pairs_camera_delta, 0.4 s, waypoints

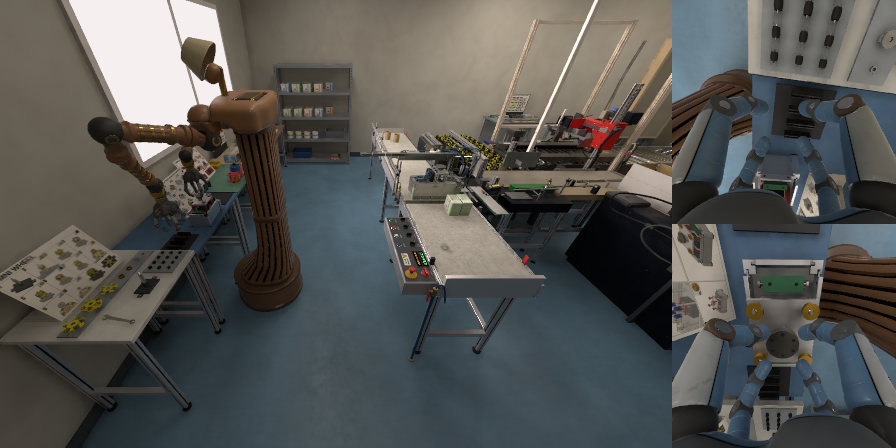R -1019 -231 1850, 0 82 57, 73 39 -56, 62, tips 0 -41 179, 41 0 179, 0 41 179, -41 0 179. L -1005 14 1543, 0 82 58, -60 46 -65, 66, tips 0 42 179, 43 0 179, 0 -43 179, -43 0 179. Base. Camera 1101, 0 -82 -58

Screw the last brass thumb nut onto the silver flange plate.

R: position x=+0 y=+24 z=+17 rotation rx=+0.3 ry=-0.5 rz=-0.4 grip=+1 thumb thumb_x=+0 thumb_y=+0 thumb_z=+1 index index_x=+0 index_y=+0 index_z=+0 middle middle_x=+0 middle_y=+0 middle_z=+0 ring ring_x=+0 ring_y=+0 ring_z=+1 | L: position x=+0 y=+0 z=+0 grip=+1 thumb thumb_x=+0 thumb_y=+0 thumb_z=+0 index index_x=+0 index_y=+0 index_z=+0 middle middle_x=+0 middle_y=+0 middle_z=+0 ring ring_x=-1 ring_y=+0 ring_z=+1 | base forward=+0 left=+0 turn_left=+0.0
